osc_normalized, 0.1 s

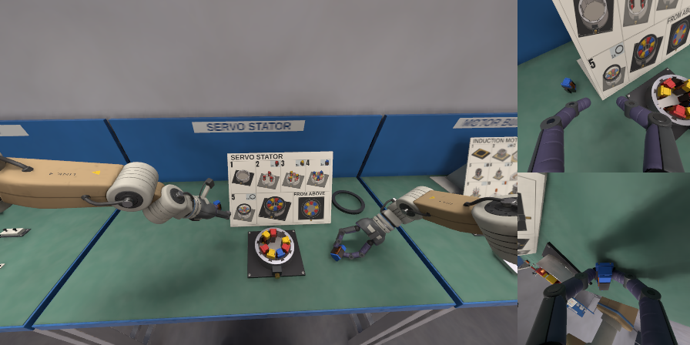R 427 -305 26, -13 69 -71, -61 -62 -49, 23, tips 0 -20 147, 0 19 147. L 506 118 152, 57 -33 -75, -50 -87 0, 38, tips 0 27 146, 0 -27 147. Base. Head -1 37. Camera 107 -3 612, 80 -2 -60, -2 -100 0

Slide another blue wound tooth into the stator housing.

[0.000, 0.000, 0.000, 0.000, 0.000, 0.000, 0.89, 0.000, -0.008, -0.005, 0.000, 0.002, -0.006, 0.000, 0.000, 0.000, 0.000, 0.000, 0.000, 0.40, 0.000, 0.000, 0.000, 0.000, 0.000, 0.000, 0.000, 0.000, 0.000, 0.000, 0.000]
